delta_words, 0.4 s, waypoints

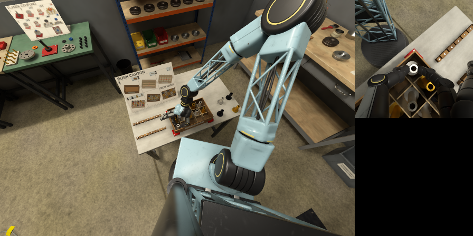R 8 810 328, -23 88 -41, -92 -5 39, 17, tips 0 -22 175, 30 125 156, 0 18 177, -30 127 155. Base. Head 13 65. Camera 887, 0 90 43, 100 0 0

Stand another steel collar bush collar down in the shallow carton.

R right 0 open 2t500499500i500499501m500501500r500499500 B500500500
